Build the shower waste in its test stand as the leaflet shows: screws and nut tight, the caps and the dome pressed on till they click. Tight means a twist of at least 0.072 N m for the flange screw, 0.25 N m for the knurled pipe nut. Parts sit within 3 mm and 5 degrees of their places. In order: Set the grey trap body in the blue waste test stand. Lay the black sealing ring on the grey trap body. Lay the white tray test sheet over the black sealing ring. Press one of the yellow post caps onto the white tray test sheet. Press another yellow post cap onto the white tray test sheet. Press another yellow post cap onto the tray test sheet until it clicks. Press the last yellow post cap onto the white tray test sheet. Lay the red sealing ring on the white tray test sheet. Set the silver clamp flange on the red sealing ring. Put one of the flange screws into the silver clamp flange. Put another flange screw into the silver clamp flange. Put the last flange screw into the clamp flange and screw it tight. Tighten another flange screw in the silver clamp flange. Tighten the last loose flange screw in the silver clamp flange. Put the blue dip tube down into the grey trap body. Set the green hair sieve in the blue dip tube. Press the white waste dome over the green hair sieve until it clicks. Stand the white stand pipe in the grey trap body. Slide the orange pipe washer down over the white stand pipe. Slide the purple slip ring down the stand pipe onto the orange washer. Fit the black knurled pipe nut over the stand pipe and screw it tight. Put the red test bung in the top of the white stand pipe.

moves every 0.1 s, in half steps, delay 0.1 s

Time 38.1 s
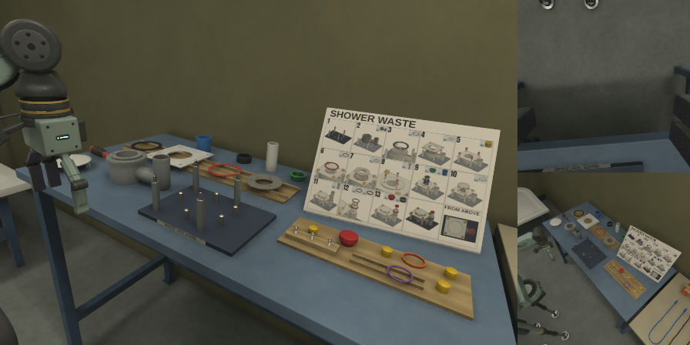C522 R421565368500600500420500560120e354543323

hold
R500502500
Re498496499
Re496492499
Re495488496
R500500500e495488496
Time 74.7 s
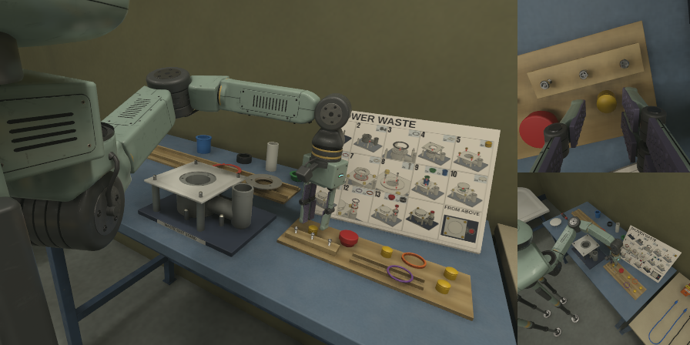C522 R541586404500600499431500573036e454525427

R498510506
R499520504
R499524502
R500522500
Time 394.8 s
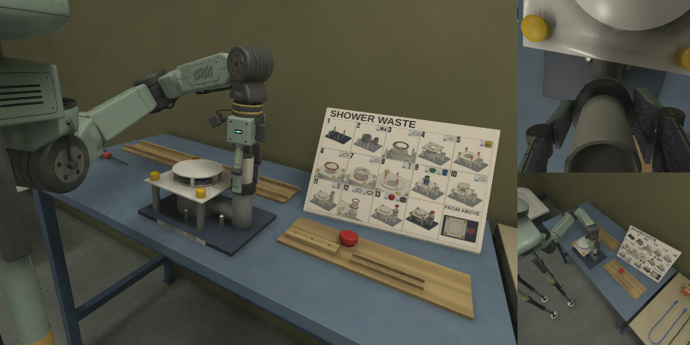C522 R498567407500600500536500593062e433530466

hold
R500500500500500500500
hold
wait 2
R500500500500450500500
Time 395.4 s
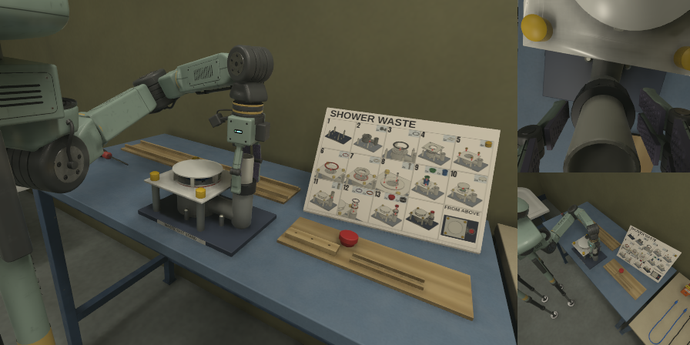C522 R498567407500600500536500593068e433530466

R500500500500400500500
R500500500500378500500
R500500500500376500500e472438484
R500500500500376500500e482460490
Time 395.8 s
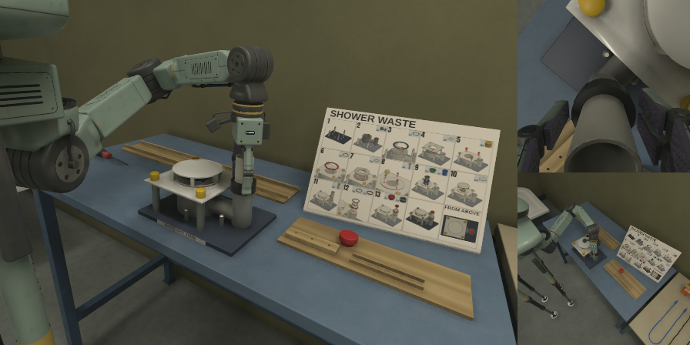C522 R498567407500600500470500595068e430523465

R499498502500376500500e491486497
R500500500498374499500e497500501
R500500500500374500500e497500501
R500500500500376500500e498498499
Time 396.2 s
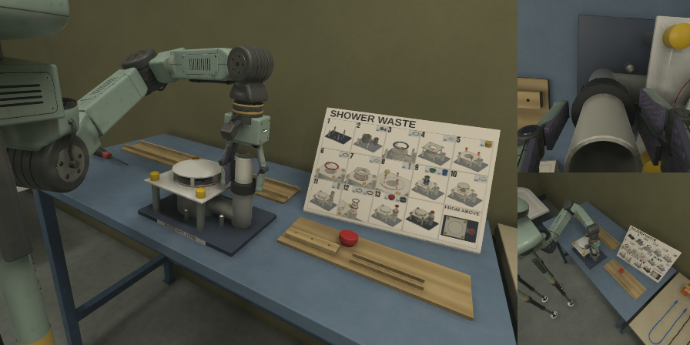C522 R498567407500600500407500536068e427517463

R500500500500378500500e500502500
R500500500500374500500e503508503
R501500498500374500500e500498500
R500500500500376500500e500498500
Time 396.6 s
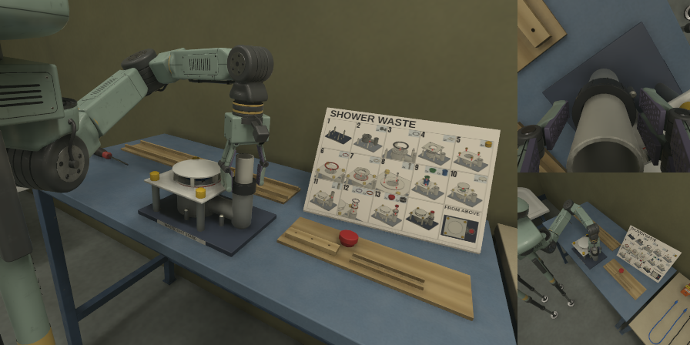C522 R498567407500600500414500450068e427518463

R500500500500376500500e499504502
R500500500500376500500e500502500
R500500500500376500500e500502500
R500500500500374500500e500498500
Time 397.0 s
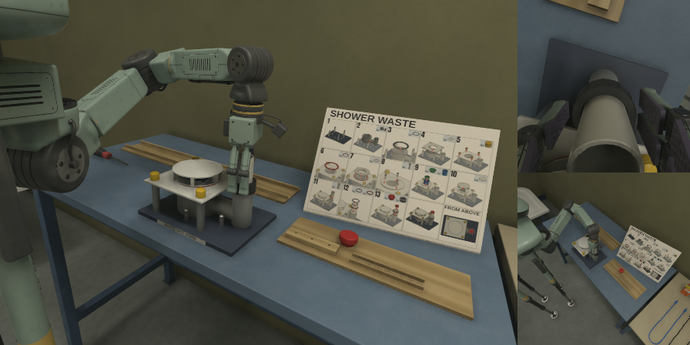C522 R498567407500600500496500400068e427517463

R500500500500376500500e498496499
R500500500500376500500e502502501
R500500500500376500500e498498499
R500500500500374500500e498496499
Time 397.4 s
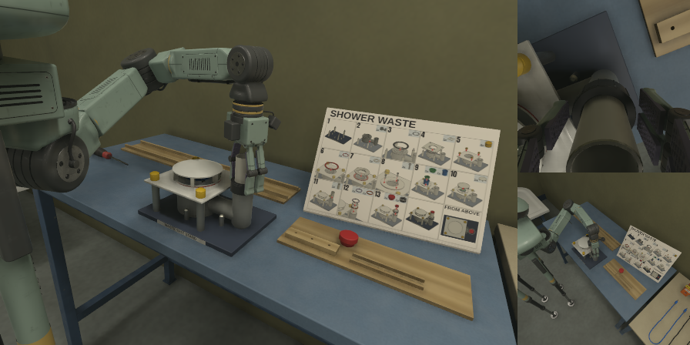C522 R498567407500600500568500427068e427517463

R500500500500376500500e502504501
R500500500500376500500e498498499
R500500500500384500500e500500500
R500500500500426500500
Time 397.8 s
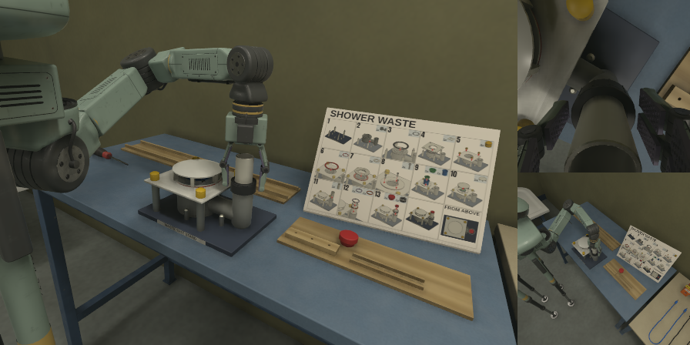C522 R498567407500600500599500516068e427517463

hold
R500500500500496500500
hold
R500500500
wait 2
R500500500500500500460
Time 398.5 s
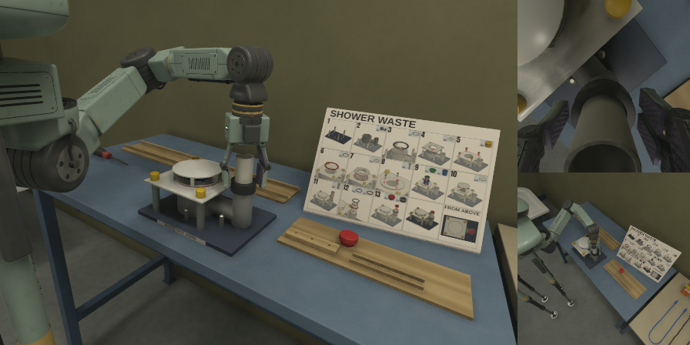C522 R498567407500600500596500529068e427516463

R500500500500500500460
R500500500500500500460
R500500500500500500460
R502500501500500500460
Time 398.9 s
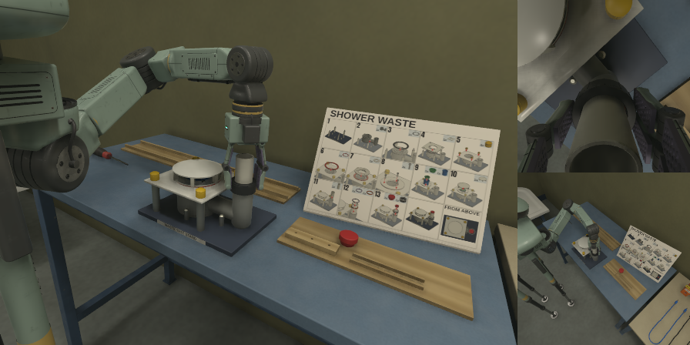C522 R498567407500600500596500529056e427516463

R502500501500500500490
R502500501500500500490
R502500501500500500490
hold
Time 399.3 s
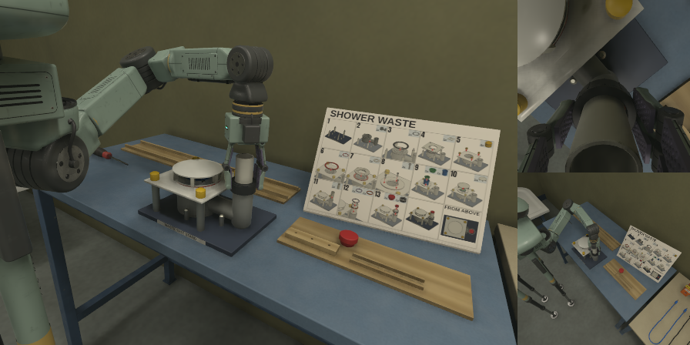C522 R498567407500600500596500529055e427516463

hold
R502500501500508500500
R502500501500550500500e511530510
R502500501500596500500
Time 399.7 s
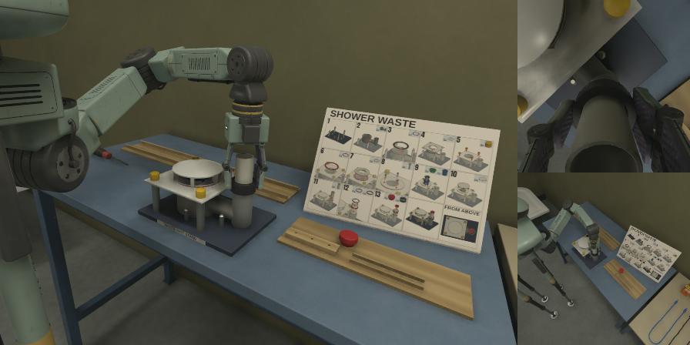C522 R498567407500600500597500524055e427517463

R502500501500620500500
R502500501500626500500e514532509
R500500500500628500500e509520505
R500500500500628500500e502504501
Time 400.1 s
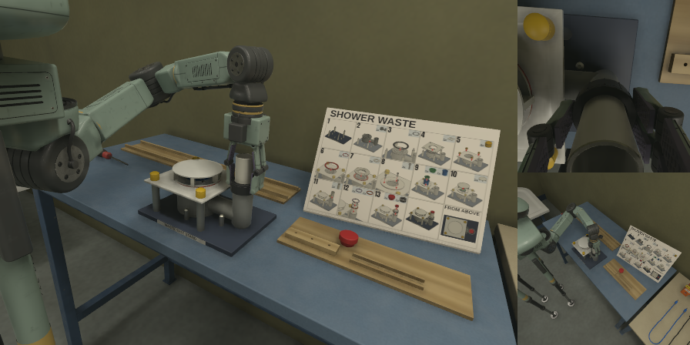C522 R498567407500600500576500435055e431526465

R500500500500626500500e500500500
R500500500500624500500e500500500
R500500500500626500500e496494499
R500500500500626500500e498498499
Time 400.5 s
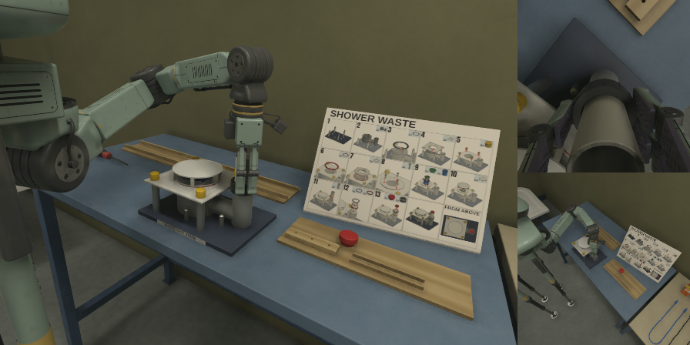C522 R498567407500600500508500400055e431526465

R500500500500624500500e500500500
R500500500500624500500e500498500
R500500500500626500500e502504501
R499500502500626500500e498498499
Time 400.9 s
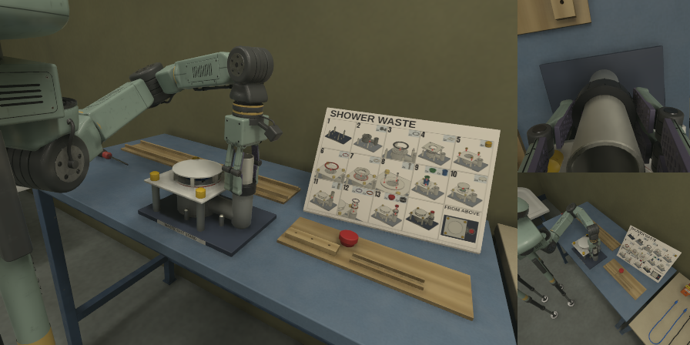C522 R498568407500600500426500432055e431526465

R499500502500624500500e502504501
R499500502500624500500e500500500
R500500500500624500500e500500500
R500500500500626500500e500500500
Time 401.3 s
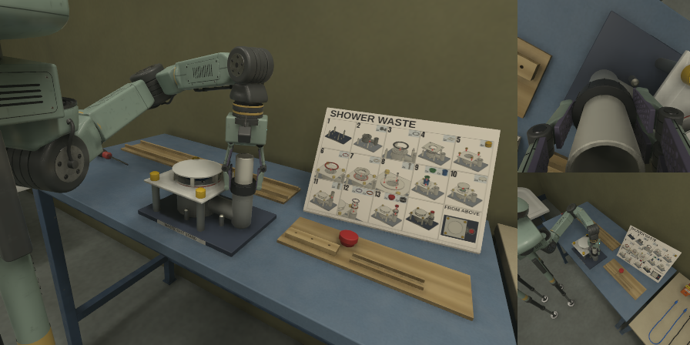C522 R498568407500600500401500515055e431526465

R499500502500624500500e498498499
R499500502500624500500e498498499
R499500502500626500500e498496499
R501500503500626500500e498494499
